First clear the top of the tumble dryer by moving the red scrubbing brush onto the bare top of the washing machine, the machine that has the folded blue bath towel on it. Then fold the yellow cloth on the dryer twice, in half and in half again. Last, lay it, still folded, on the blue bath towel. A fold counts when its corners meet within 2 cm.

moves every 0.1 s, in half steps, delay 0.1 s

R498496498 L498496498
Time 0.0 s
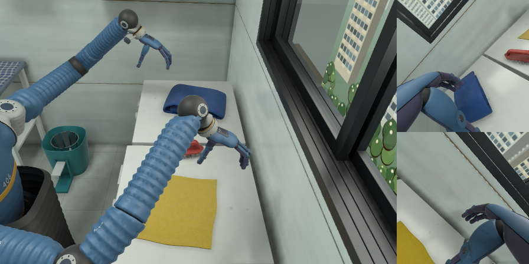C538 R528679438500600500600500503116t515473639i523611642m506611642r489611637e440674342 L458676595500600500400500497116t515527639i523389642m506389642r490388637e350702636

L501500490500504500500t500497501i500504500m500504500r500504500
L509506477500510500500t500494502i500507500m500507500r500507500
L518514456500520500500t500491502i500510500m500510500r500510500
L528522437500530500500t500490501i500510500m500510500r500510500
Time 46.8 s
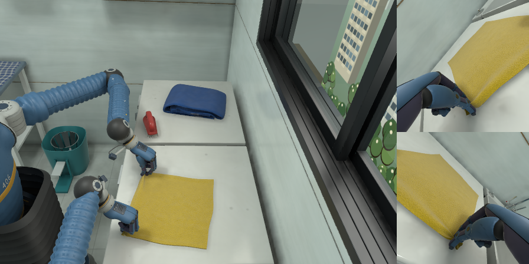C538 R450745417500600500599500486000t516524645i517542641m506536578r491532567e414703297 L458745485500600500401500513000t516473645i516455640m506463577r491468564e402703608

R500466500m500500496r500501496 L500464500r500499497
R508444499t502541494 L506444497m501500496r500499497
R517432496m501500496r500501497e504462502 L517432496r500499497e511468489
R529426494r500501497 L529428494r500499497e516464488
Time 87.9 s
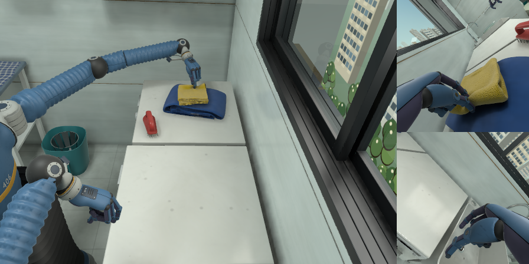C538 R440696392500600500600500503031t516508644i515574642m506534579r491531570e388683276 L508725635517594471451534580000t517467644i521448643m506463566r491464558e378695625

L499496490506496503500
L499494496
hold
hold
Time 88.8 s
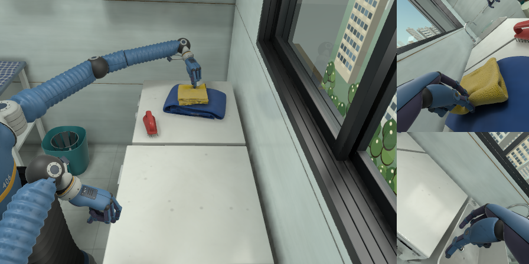C538 R440696392500600500600500503031t516508644i515574642m506534579r491531570e388683277 L509725637517594469455535582000t517467644i521447643m506463566r491464558e384696621

L503498527491518495500
L499498520492516497500
L495498509496510499500
hold
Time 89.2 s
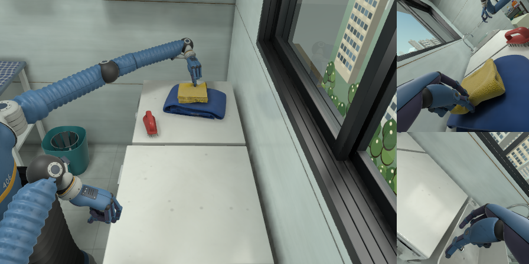C538 R440696392500600500600500503031t516508644i515574642m506534579r491531570e389683277 L509726642516590460466543584000t517467644i521447644m506463566r491464558e402694609

hold
R496496499 L493496495
hold
L495496495
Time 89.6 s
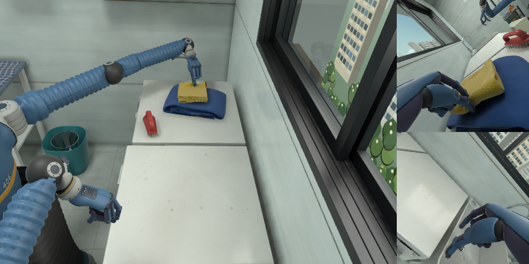C538 R440696392500600500600500503031t516508644i515574642m506534579r491531570e388683277 L509726642515591461467542584000t517467644i521447644m506463566r491464558e402694608

hold
L495494495t499482498i497520490m500500501r500501500
L494494499t498497501i496507495m500502506r500503505
L492494501t499513501i497490498m501504508r500504509
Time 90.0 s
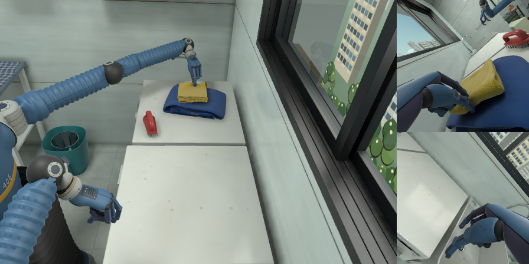C538 R440696392500600500600500503031t516508644i515574642m506534579r491531570e389683277 L509725643515591461467542584000t514468644i516447643m506464568r491466559e403693607

R499498496 L492494499t500518500i499484499m501501507r500501509
L490494501t499519499i499483500m500500505r500501507e528494473
R496496498 L492492499i500492501m500500504e544488453
L490494499t498510499e535494464
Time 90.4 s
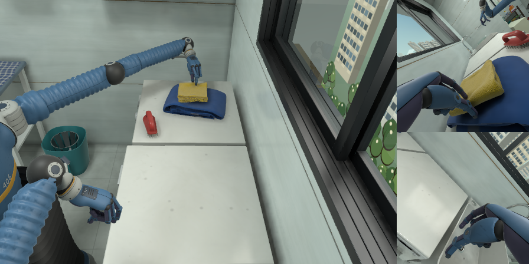C538 R440696392500600500600500503031t516508644i515574642m506534579r491531570e388683276 L508725644516591461467542584021t516485644i515430642m506467574r491468570e408691602

L490496497500500500500t497506499i500501500m501500503e500506500
L488482500e481502520
L484456502e471492524
L483440494500498500500t498502499m500500503e454490546
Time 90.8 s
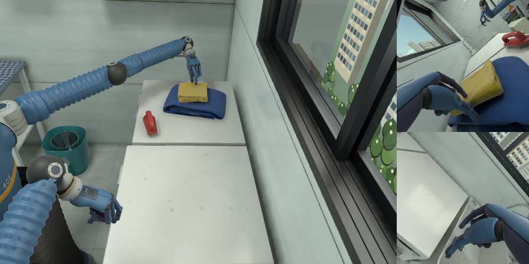C538 R440696392500600500600500503031t516508644i515574642m506534579r491531570e389683277 L507723645515591461467542584023t516488644i515431642m506468575r491468570e406690604

L478442485502496500500t499499500
L473446476502496500500
L473460472505488505500t499499500
L480472467511478509500
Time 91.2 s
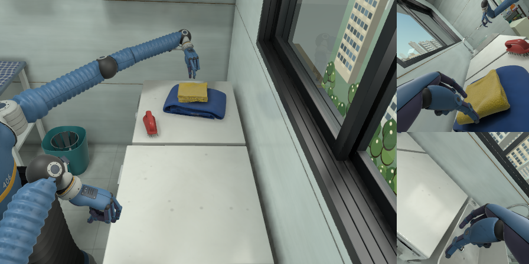C538 R439696392500600500600500503031t516508644i515574642m506534579r491531570e388683276 L504712642515592463464540584022t516487644i515431642m506468576r491468570e387690619

L479482461515472512500
R498498498 L474488452517470512500m501499503
L470492448517470512500
L471494446517470512500e427490531
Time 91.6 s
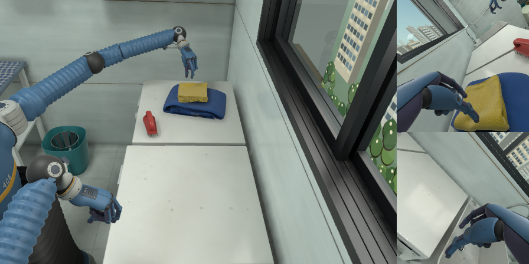C538 R440696392500600500600500503031t516508644i515574642m506534579r491531570e388683276 L499710635512596477444526579022t517486644i515431642m506468576r491468570e368690630

L471494446515470512500e445492523
L471494446517470512500e453496518
L472494448517472512500e462494513
L472496448517472512500
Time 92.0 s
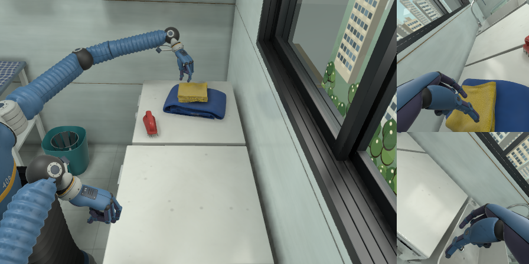C538 R440696392500600500600500503031t516508644i515574642m506534579r491531570e388683276 L493710625506599491427511567022t517486644i515431642m506467576r491468570e356688634

L477494457513476510500
L482494467509482505500
L488494480506490503500
Lm500499503
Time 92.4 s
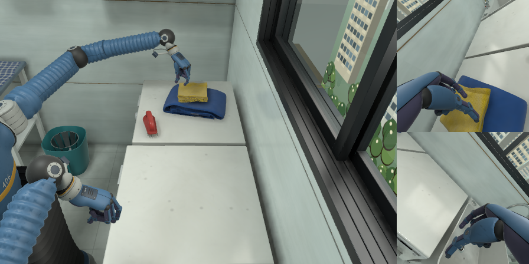C538 R440696392500600500600500503031t516508644i515574642m506534579r491531570e388683277 L489710617501600500416501555022t517486644i515431642m506467576r491468570e352687635

Lt498500499
hold
L498496498m500499503
L498498498500502500500m500499503
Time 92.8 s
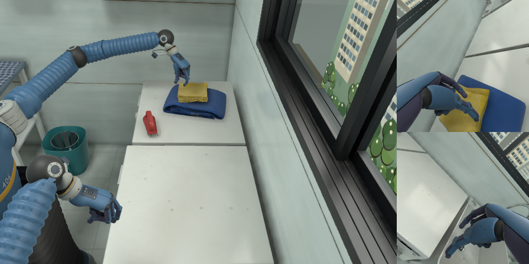C538 R440696392500600500600500503031t516508644i515574642m506534579r491531570e388683277 L489710617500600500416500555020t517484644i515431642m506466577r491468570e353687635

L502502498500510500500m500499503
L506506499500520500500m500500503
L510512499500530500500t498503500
L512516500500534500500
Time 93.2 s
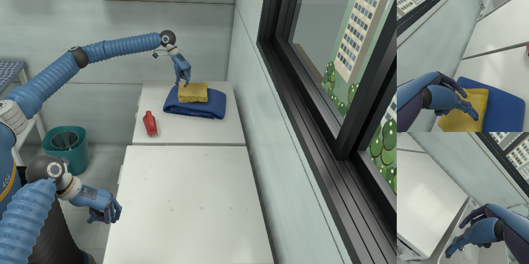C538 R440696392500600500600500503031t516508644i515574642m506534579r491531570e388683276 L490712617500600500424500565021t517484644i515431642m506466579r491468570e356688634

L512516500500536500500
L510516499500534500500
L508512499500530500500e536496487
L506512499500524500500
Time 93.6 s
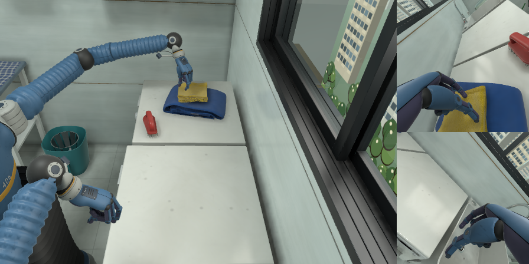C538 R440696392500600500600500503031t516508644i515574642m506534579r491531570e388683277 L493717617500600500442501582022t516486645i515431642m506466579r491468570e363688632

L504514499500514500500
L500516498
L498520500
L498516498
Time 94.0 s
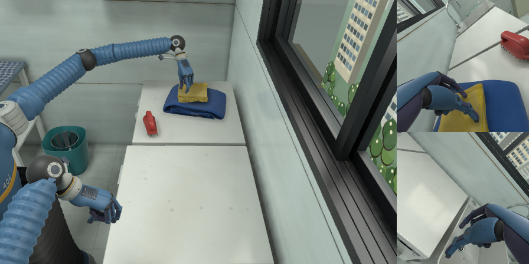C538 R440696392500600500600500503031t516508644i515574642m506534579r491531570e389683277 L494721618500600499448501585022t516486645i515431642m506466579r491468570e365689631

L499506492
L499498490502500500500
L500496488
L500496488
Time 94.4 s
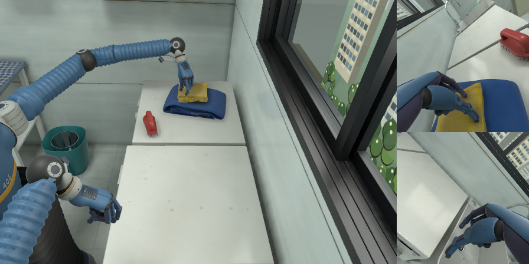C538 R440696392500600500600500503031t516508644i515574642m506534579r491531570e389683277 L494722616500600500448500585022t516486645i515431642m506466579r491468570e365689631

L500496488
L500496488
L500496488
L499494490
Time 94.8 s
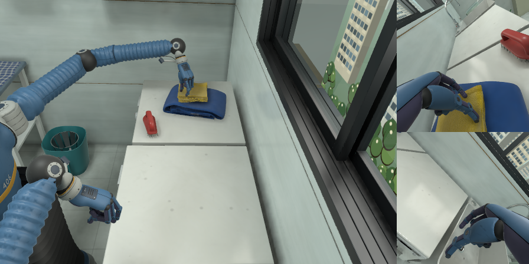C538 R440696392500600500600500503031t516508644i515574642m506534579r491531570e389683277 L494722614500600500448500585023t516486644i515431642m506466579r491468570e365689631

hold
hold
hold
L496490498500490500500
L492482497500478500500
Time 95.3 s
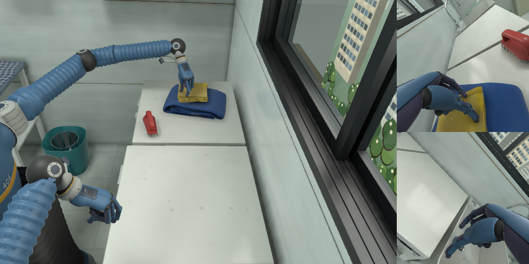C538 R440696392500600500600500503031t516508644i515574642m506534579r491531570e389683277 L495722614500600500447500585023t516486645i515431642m506466579r491468570e364689631

L488476496500470500500
L486478496498466498500
L488484498498462498500
L488492498499462496500e464496513
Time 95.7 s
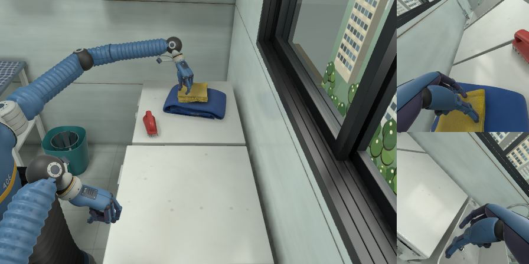C538 R440696392500600500600500503031t516508644i515574642m506534579r491531570e389683277 L493719613501600500429501571022t516486645i515431642m506466579r491468570e358689634

L488496496499462496500
L486496496499462496500
L486498496499462496500
L487498494499462496500
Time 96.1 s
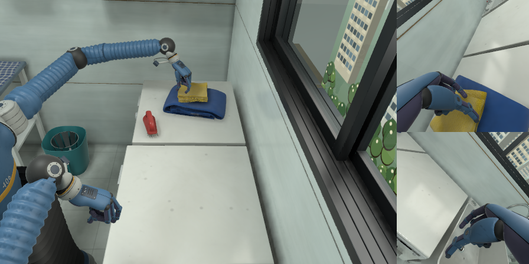C538 R440696392500600500600500503031t516508644i515574642m506534579r491531570e388683277 L491719613503600499413503549022t516486645i515431642m506466579r491468570e350689636

L486498496499462496500
L486498496499464494500
L488498496499464494500
L489498494499464496500
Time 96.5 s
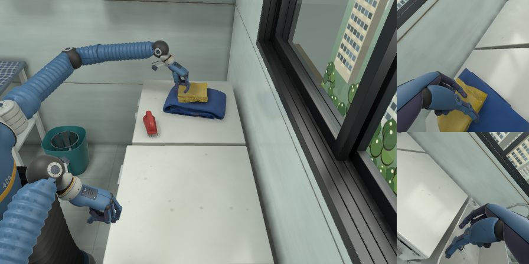C538 R440696392500600500600500503031t516508644i515574642m506534579r491531570e388683277 L489719613507600499403507523022t516486645i515431642m506466579r491468570e343691638

L488502496498468498500
L490506497500476498500
L494514497500488498500
L496518498
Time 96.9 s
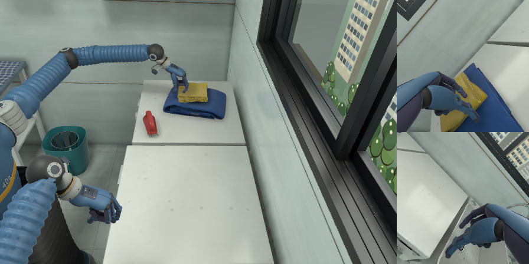C538 R440696392500600500600500503031t516508644i515574642m506534579r491531570e388683277 L487722612509600500400509502022t516486645i515431642m506466579r491468570e340692638

L496512498
L498502498
hold
hold
